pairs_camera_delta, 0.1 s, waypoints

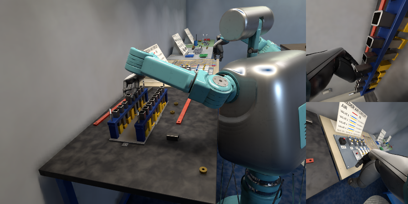R 430 -287 1295, 9 92 39, -25 -35 90, 28, tips 15 17 124, 15 76 126, 6 44 74. L -126 -31 1020, -15 96 -25, 95 7 -31, 9, tips 16 -31 124, 15 -65 125, 6 -45 63. Base. Camera 502, -8 -92 -39

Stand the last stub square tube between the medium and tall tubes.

R: position x=+0 y=+0 z=-1 rotation rx=+0.4 ry=+0.0 rz=-0.1 grip=-1 thumb thumb_x=+0 thumb_y=+0 thumb_z=+0 index index_x=+0 index_y=+0 index_z=+0 middle middle_x=+0 middle_y=+0 middle_z=+0 | L: position x=+0 y=+1 z=+1 grip=-9 thumb thumb_x=+2 thumb_y=-30 thumb_z=-12 index index_x=+6 index_y=+30 index_z=-13 middle middle_x=+0 middle_y=+0 middle_z=+0 | base forward=+0 left=+0 turn_left=+0.0
